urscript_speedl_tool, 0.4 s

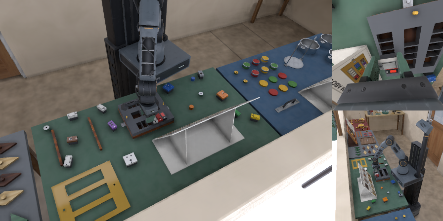R -34 818 623, 0 100 0, -48 0 88, 44. Base. Camera 919, 5 78 63, 100 -6 0

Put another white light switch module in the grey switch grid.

speedl(in_tool([0.001, 0.001, 0.010, 0.00, 0.00, 0.00]), a=5)
rq_move(163)
set_base([0.000, 0.000, 0.000])
